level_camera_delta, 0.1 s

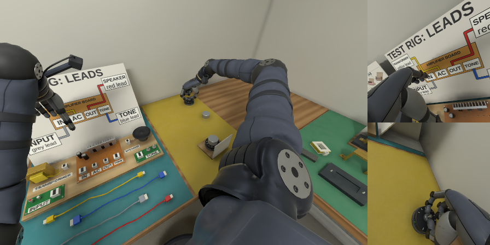R 31 459 689, 0 100 0, -97 0 23, 1, tips 10 35 107, 26 57 108, 6 44 71, -10 41 64, -21 40 58. L -380 291 330, 0 100 0, 78 0 -62, 96, tips 15 12 123, 21 -106 124, 4 -106 125, -13 -107 122, -28 -104 102. Camera 480, 0 68 73, 100 0 0

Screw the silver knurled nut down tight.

R500501500500500500499t507504498i495497498m500500499l500500499 L500500500
